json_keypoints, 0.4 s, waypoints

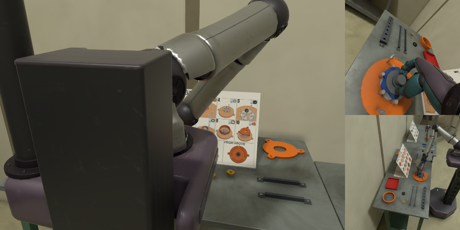R 427 136 76, 0 0 -100, 29 96 0, 40, tips 15 19 125, 24 74 126, 6 74 125, -10 40 61, -22 40 54. Base. Camera -351 -159 586, 89 27 -36, 28 -96 -1
{"arm": {"points": [427.7, 136.1, 196.4, 418.8, 107.0, 76.6, 435.8, 164.2, 76.3], "thumb": [14.5, 19.2, 124.5], "index": [23.8, 73.9, 125.7], "middle": [6.2, 73.7, 125.0], "ring": [-10.0, 40.2, 61.3], "little": [-21.7, 39.9, 54.4]}, "base": [0.0, 0.0, 0.000]}

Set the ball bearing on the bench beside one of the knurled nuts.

{"arm": {"points": [410.2, 130.2, 231.0, 402.9, 101.6, 111.2, 418.5, 157.5, 110.9], "thumb": [14.5, 20.4, 124.6], "index": [23.8, 72.9, 125.8], "middle": [6.2, 73.8, 124.9], "ring": [-9.9, 40.3, 64.6], "little": [-20.7, 38.9, 58.4]}, "base": [0.1, -0.1, 0.000]}
